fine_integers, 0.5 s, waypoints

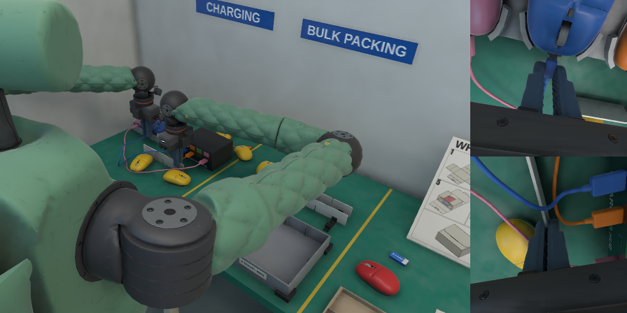R 654 62 38, 0 -1 -100, 95 -30 0, 1. L 767 247 45, 1 0 -100, -30 -96 0, 11. Base. Camera -251 -452 750, 79 27 -55, 35 -93 4
65421,6214,3772,25278,18588,-86,143,76710,24679,4543,31058,-4687,92,1092,0,0,0

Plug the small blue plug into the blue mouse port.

65408,6225,3787,25278,18589,-79,0,76999,24627,4576,31043,-4685,66,0,1,-1,-3
